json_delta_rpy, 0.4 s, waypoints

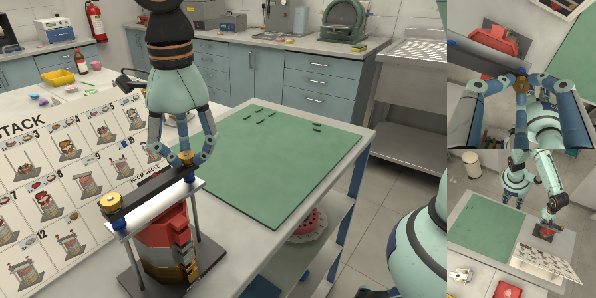R 361 355 226, 0 0 -100, -13 -99 0, 23, tips 0 -19 146, 17 9 146, -18 9 146. Base. Camera 48 588 476, 59 -61 -53, -74 -67 -5

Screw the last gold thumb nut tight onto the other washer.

{"arm": {"rotation": {"roll": 0.0, "pitch": 0.0, "yaw": -21.3}, "grip": 0.06, "thumb": {"thumb_x": 0.0, "thumb_y": 9.8, "thumb_z": -4.2}, "index": {"index_x": -13.3, "index_y": -4.2, "index_z": -5.8}, "middle": {"middle_x": 13.1, "middle_y": -8.9, "middle_z": -6.9}}, "base": {"forward": -0.2, "left": 0.0, "turn_left": 0.0}}
